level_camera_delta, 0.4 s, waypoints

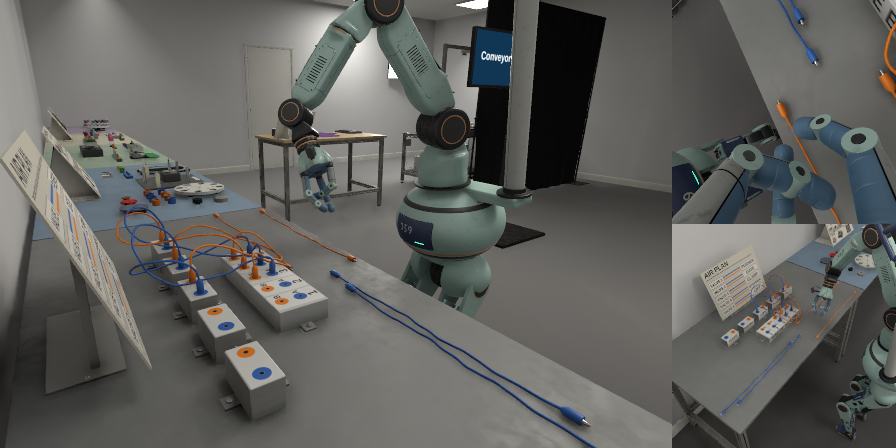R -12 252 968, 36 83 -43, -79 52 34, 27, tips 0 29 102, 15 9 146, -15 9 147. Base. Camera 390, 0 30 95, 100 -1 0

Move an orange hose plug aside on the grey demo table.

R534592496508524470499t500500500i500500500m500499499
